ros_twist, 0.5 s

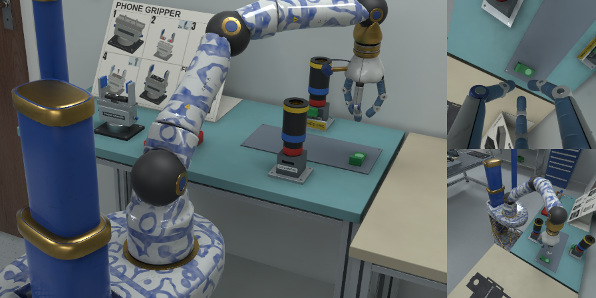R 590 -126 995, 7 2 -100, 94 33 7, 26, tips 0 -21 146, 18 10 146, -18 11 147. Base. Camera -692 -869 1619, 65 61 -45, 69 -73 2

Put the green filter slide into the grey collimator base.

twist: {linear: {x: 0.001, y: -0.001, z: -0.089}, angular: {x: 0.00, y: 0.00, z: 0.00}}
gripper: {position: 0.026}
thumb: {thumb_x: 0.000, thumb_y: 0.000, thumb_z: 0.000}
index: {index_x: 0.000, index_y: 0.000, index_z: 0.000}
middle: {middle_x: 0.000, middle_y: 0.000, middle_z: 0.000}
cmd_vel: {linear: {x: 0.000, y: 0.000}, angular: {z: 0.000}}
